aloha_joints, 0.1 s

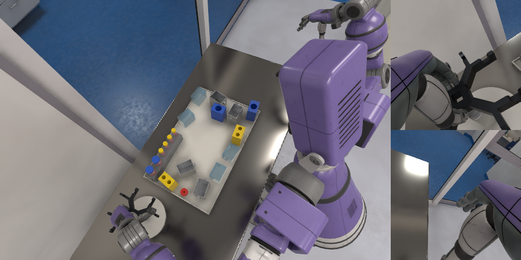R joints 6 65 65 115 71 -106 12, 323 -517 283, 0 0 -100, 96 -27 0, 96, tips 15 -12 123, 21 106 124, 4 106 125, -12 107 122. L joints 105 99 -84 107 77 -54 24, 429 497 166, 0 -2 -100, -98 -19 0, 36, tips 15 -25 124, 24 -76 125, 7 -77 125, -10 -42 56. Torso joints 466. Base. Camera 150 319 1030, 34 -25 -91, -76 -64 -11
[1.839, 1.727, -1.472, 1.866, 1.352, -0.946, 0.417, 0.37, 0.015, -0.025, 0.124, 0.024, -0.076, 0.125, 0.007, -0.077, 0.125, -0.010, -0.042, 0.056, 0.099, 1.139, 1.141, 2.012, 1.238, -1.848, 0.213, 1.00, 0.015, -0.012, 0.123, 0.021, 0.106, 0.124, 0.004, 0.106, 0.125, -0.012, 0.107, 0.122, 0.466, 0.000, 0.000, 0.000]

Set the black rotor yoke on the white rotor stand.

[1.827, 1.744, -1.494, 1.878, 1.354, -0.906, 0.418, 0.22, 0.018, -0.052, 0.115, 0.023, -0.060, 0.122, 0.006, -0.067, 0.122, -0.010, -0.042, 0.056, 0.099, 1.138, 1.142, 2.011, 1.237, -1.848, 0.211, 1.00, 0.015, -0.012, 0.123, 0.021, 0.106, 0.124, 0.004, 0.106, 0.125, -0.013, 0.107, 0.122, 0.467, 0.000, 0.000, 0.000]
